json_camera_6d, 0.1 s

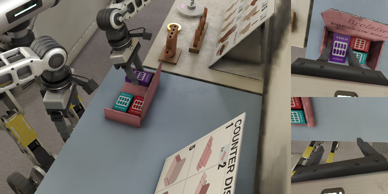R -195 51 805, 4 68 73, -7 73 -68, 100. L -24 -68 998, 36 72 59, -31 69 -65, 45. Base. Camera 753, 3 -68 -73
{"right": {"position": [-0.195, 0.051, 0.805], "rotation": [0.996, 0.027, -0.081, -0.075, 0.731, -0.679], "gripper": 0.100}, "left": {"position": [-0.024, -0.068, 0.998], "rotation": [0.880, -0.054, -0.472, -0.309, 0.690, -0.655], "gripper": 0.045}, "base": [0.000, 0.000, 0.000]}

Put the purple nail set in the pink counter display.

{"right": {"position": [-0.195, 0.051, 0.805], "rotation": [0.996, 0.027, -0.081, -0.075, 0.731, -0.678], "gripper": 0.100}, "left": {"position": [-0.025, -0.063, 1.003], "rotation": [0.879, -0.054, -0.473, -0.310, 0.689, -0.655], "gripper": 0.041}, "base": [0.000, 0.000, 0.000]}
